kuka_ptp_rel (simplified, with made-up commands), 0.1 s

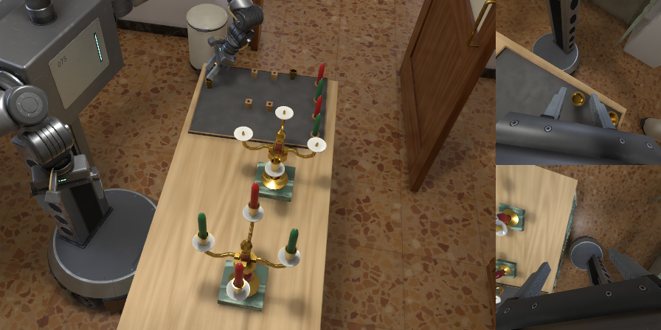R joints 153 53 -125 134 -80 37 -152, 360 -359 1240, 0 0 -100, -72 -70 0, 110. L joints 93 71 -130 99 -72 26 -33, 268 486 915, -48 -32 -82, -56 83 0, 44. Torso joints 826. Base. Camera 951 -783 2200, -23 57 -79, 91 41 4

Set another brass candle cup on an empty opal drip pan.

R: PTP_REL {A1 0.05, A2 -0.01, A3 0.03, A4 0.07, A5 0.01, A6 0.04, A7 0.08}
L: PTP_REL {A1 -0.02, A2 -0.02, A3 -0.05, A4 -0.18, A5 0.01, A6 0.05, A7 -0.17}
